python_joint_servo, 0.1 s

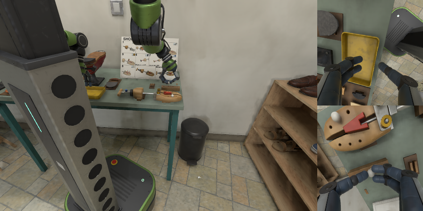R joints -24 11 65 -41 -88 -71, 488 -121 853, 0 -4 -100, -19 98 -4, 6, tips 0 -12 129, 12 11 131, -12 12 131. L joints 10 -42 114 11 -101 20, 148 221 877, 15 8 -98, -85 -50 -17, 36, tips 0 27 145, 12 -25 146, -12 -26 146. Torso joints 812. Base. Camera -292 -503 1265, 72 42 -56, 52 -86 2
right.servo_j([-0.424, 0.189, 1.139, -0.712, -1.544, -1.242])
right.gripper.move(0.006)
right.move_thumb(0.000, -0.012, 0.129)
right.move_index(0.012, 0.011, 0.131)
right.move_middle(-0.012, 0.012, 0.131)
left.servo_j([0.174, -0.726, 1.990, 0.186, -1.754, 0.350])
left.gripper.move(0.036)
left.move_thumb(0.000, 0.027, 0.145)
left.move_index(0.012, -0.025, 0.146)
left.move_middle(-0.012, -0.026, 0.146)
torso.move(0.812)
base.move(0.000, 0.000, 0.000)

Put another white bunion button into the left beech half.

right.servo_j([-0.418, 0.134, 1.220, -0.697, -1.604, -1.211])
right.gripper.move(0.000)
right.move_thumb(0.000, -0.009, 0.127)
right.move_index(0.012, 0.008, 0.129)
right.move_middle(-0.012, 0.009, 0.129)
left.move_index(0.012, -0.026, 0.146)
